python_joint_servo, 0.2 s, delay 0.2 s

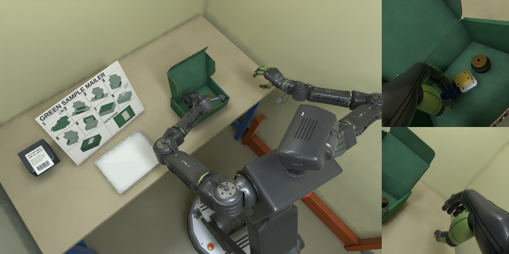R joints 35 84 -54 130 6 -33 77, 474 -287 188, 51 11 -85, 83 19 52, 45, tips 15 17 125, 21 77 125, 4 77 125, -13 77 121, -27 80 110. L joints 65 17 -86 82 31 -66 69, 565 12 30, 2 0 -100, -99 11 -2, 19, tips 15 -27 125, 24 -61 125, 7 -60 126, -10 -43 56, -22 -42 51. Torso joints 438. Base. Camera -32 475 1280, 35 -28 -89, -48 -87 8
right.servo_j([0.611, 1.471, -0.947, 2.271, 0.101, -0.582, 1.351])
right.gripper.move(0.045)
right.move_thumb(0.015, 0.017, 0.125)
right.move_index(0.021, 0.077, 0.125)
right.move_middle(0.004, 0.077, 0.125)
right.move_ring(-0.013, 0.077, 0.121)
right.move_little(-0.027, 0.080, 0.110)
left.servo_j([1.127, 0.302, -1.497, 1.435, 0.534, -1.156, 1.201])
left.gripper.move(0.019)
left.move_thumb(0.015, -0.027, 0.125)
left.move_index(0.024, -0.061, 0.125)
left.move_middle(0.007, -0.060, 0.126)
left.move_ring(-0.010, -0.043, 0.056)
left.move_little(-0.022, -0.042, 0.051)
torso.move(0.438)
base.move(0.000, 0.000, 0.000)

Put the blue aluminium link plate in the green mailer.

right.servo_j([0.612, 1.471, -0.947, 2.272, 0.103, -0.583, 1.350])
right.gripper.move(0.046)
right.move_middle(0.004, 0.076, 0.126)
left.servo_j([1.125, 0.305, -1.498, 1.436, 0.534, -1.156, 1.201])
left.gripper.move(0.058)
left.move_thumb(0.015, -0.008, 0.124)
left.move_index(0.025, -0.082, 0.125)
left.move_middle(0.005, -0.085, 0.125)
left.move_ring(-0.010, -0.042, 0.059)
left.move_little(-0.022, -0.041, 0.054)
